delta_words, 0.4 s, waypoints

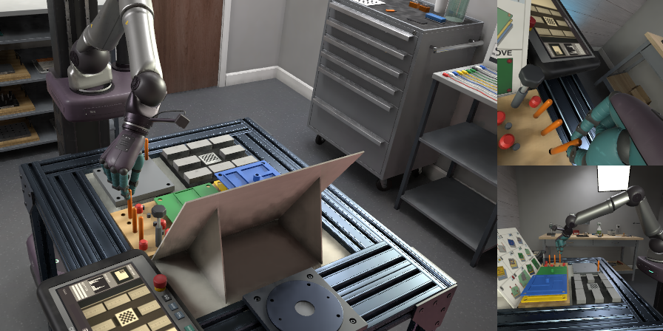R -207 696 947, 0 100 0, -39 0 -92, 0, tips 16 36 124, 18 55 125, 7 45 63, -10 42 56, -22 42 51. Base. Camera 1643, 5 53 84, 100 -9 0

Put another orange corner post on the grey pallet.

R right 61 up 12 away 144 ccw 27t502516494i502484493m500499500r500500500l500500500 B500500500
